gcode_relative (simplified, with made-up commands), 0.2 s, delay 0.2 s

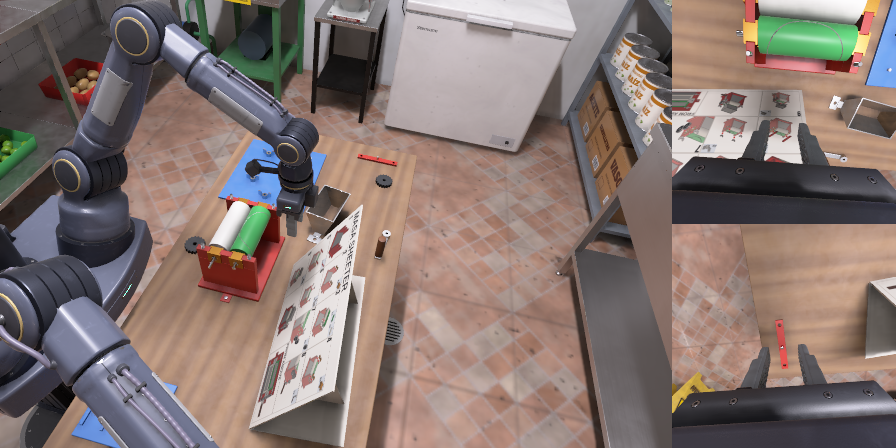R 617 -296 154, 0 0 -100, -3 100 0, 36. L 500 260 214, 0 0 -100, -4 100 0, 36. Base. Camera 708 -362 933, -13 67 -73, 96 27 8

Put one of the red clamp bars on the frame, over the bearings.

T1 G91 G1 X11.2 Y-1.9 Z-20.4 A0.2 B-0.2 C0.5 S36.0
M100 (base) -0.2 0.3 0.0
